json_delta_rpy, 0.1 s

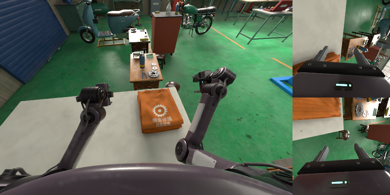R 594 -320 247, 60 8 -79, 79 10 61, 85. L 506 222 246, 65 8 -75, 75 10 66, 85. Base. Head 0 52. Camera 134 0 693, 62 0 -79, 0 -100 0

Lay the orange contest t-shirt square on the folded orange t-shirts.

{"right": {"position": {"x": -1.5, "y": 0.1, "z": 0.4}}, "left": {"position": {"x": -0.9, "y": 0.2, "z": 0.3}}}
